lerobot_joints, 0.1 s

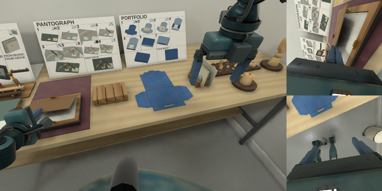R joints -33 133 45 114 -57 79 -131, 392 -234 256, 0 0 -100, 0 -100 0, 110. L joints 87 79 -124 131 -15 -61 17, 464 345 90, 91 15 -39, -39 -3 -92, 2. Torso joints 341. Base. Camera 111 -8 489, 71 -7 -70, -10 -99 0
{"right_j1.pos": -33.4, "right_j2.pos": 133.0, "right_j3.pos": 45.1, "right_j4.pos": 113.9, "right_j5.pos": -56.7, "right_j6.pos": 79.0, "right_j7.pos": -131.3, "right_grip.pos": 100, "left_j1.pos": 86.5, "left_j2.pos": 78.9, "left_j3.pos": -124.4, "left_j4.pos": 131.1, "left_j5.pos": -14.5, "left_j6.pos": -61.4, "left_j7.pos": 17.0, "left_grip.pos": 2, "t1.pos": 341.0, "forward.pos": 0.0, "left.pos": 0.0, "turn_left.pos": 0.0}

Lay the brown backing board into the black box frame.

{"right_j1.pos": -33.4, "right_j2.pos": 133.0, "right_j3.pos": 45.1, "right_j4.pos": 113.9, "right_j5.pos": -56.7, "right_j6.pos": 79.0, "right_j7.pos": -131.3, "right_grip.pos": 100, "left_j1.pos": 86.1, "left_j2.pos": 78.1, "left_j3.pos": -124.3, "left_j4.pos": 130.5, "left_j5.pos": -14.7, "left_j6.pos": -61.8, "left_j7.pos": 17.5, "left_grip.pos": 0, "t1.pos": 341.0, "forward.pos": -0.1, "left.pos": 0.2, "turn_left.pos": 0.0}
